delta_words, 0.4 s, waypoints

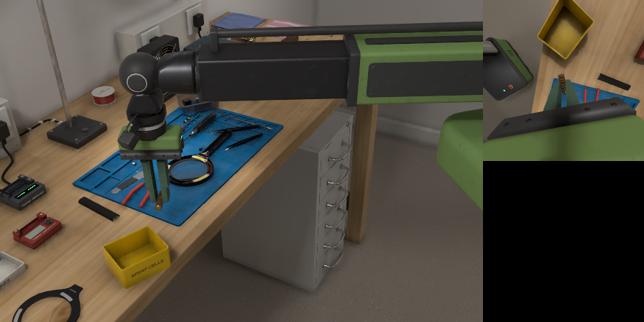R -186 668 894, 1 100 0, -100 1 6, 12. Camera 748, -2 55 83, 100 4 0

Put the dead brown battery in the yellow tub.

R left 39 near 114 ccw 9 close 12
